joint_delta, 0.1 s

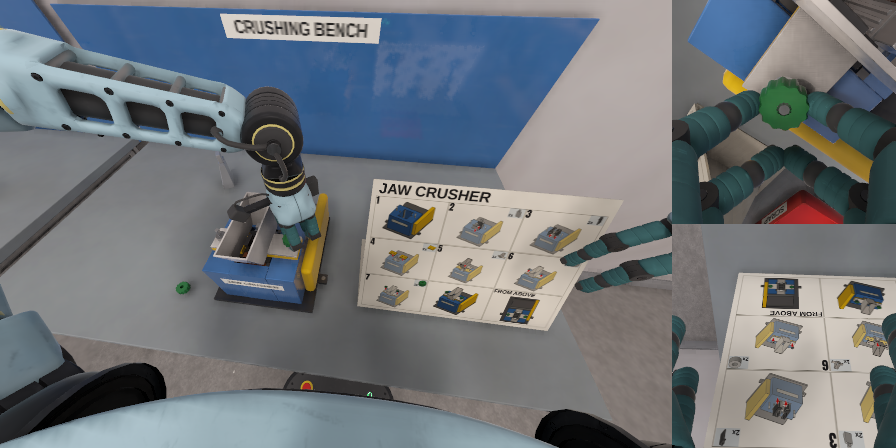R joints 90 99 -56 131 114 -115 -53, 284 -369 271, 0 0 -100, 0 100 0, 112, tips 19 -66 131, 19 66 131, -19 66 131, -19 -66 131. L joints -48 145 60 122 -62 71 109, 369 101 182, 1 0 -100, 81 58 1, 23, tips 18 20 131, 19 -20 131, -19 -6 127, -19 6 127. Torso joints 630. Camera 127 6 542, 60 5 -80, 9 -100 0

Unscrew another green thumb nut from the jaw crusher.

R500501500501500500500500t500500500i500500500r500500500 L486493522510491512334502t500502500i500498500m500498500r500502500
